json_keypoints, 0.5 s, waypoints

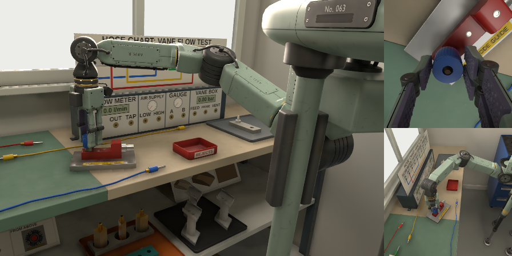R 548 512 80, 0 0 -100, -75 -66 0, 41. Base. Camera -348 444 392, 92 -24 -30, -24 -97 5
{"arm": {"points": [548.4, 512.6, 199.9, 571.4, 532.5, 79.9, 525.5, 492.3, 80.0]}, "base": [0.0, 0.0, 0.000]}

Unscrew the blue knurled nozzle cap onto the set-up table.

{"arm": {"points": [548.9, 511.7, 200.2, 553.4, 536.5, 80.2, 544.4, 487.0, 80.2]}, "base": [-0.2, -0.1, 0.000]}
